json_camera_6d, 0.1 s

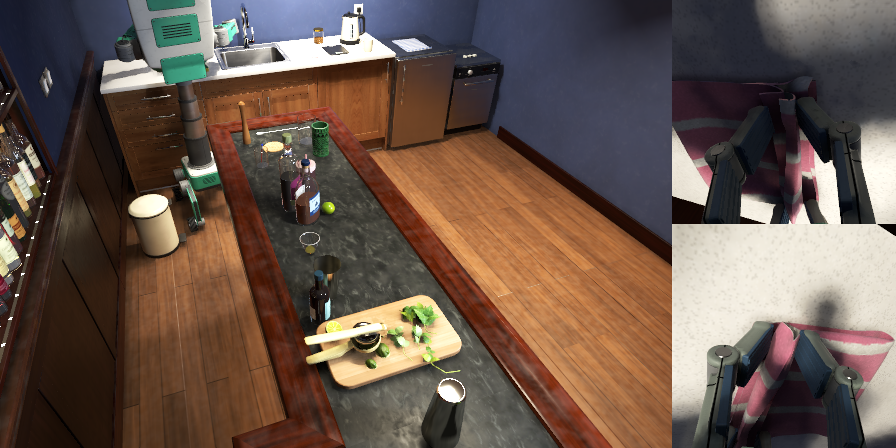R -1111 -1095 3210, -24 84 48, -83 8 -55, 20. L -1157 -1162 3295, -25 84 48, 83 -7 55, 20. Base. Camera 2069, -1 -78 -62
{"right": {"position": [-1.111, -1.095, 3.210], "rotation": [0.498, 0.536, -0.681, -0.833, 0.077, -0.548], "gripper": 0.020}, "left": {"position": [-1.157, -1.162, 3.295], "rotation": [-0.491, -0.539, 0.684, 0.835, -0.068, 0.546], "gripper": 0.020}, "base": [0.000, 0.000, 0.000]}

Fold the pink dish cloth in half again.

{"right": {"position": [-1.104, -1.104, 3.208], "rotation": [0.498, 0.538, -0.680, -0.857, 0.187, -0.480], "gripper": 0.020}, "left": {"position": [-1.150, -1.170, 3.293], "rotation": [-0.491, -0.536, 0.686, 0.860, -0.174, 0.480], "gripper": 0.020}, "base": [0.000, 0.000, 0.000]}
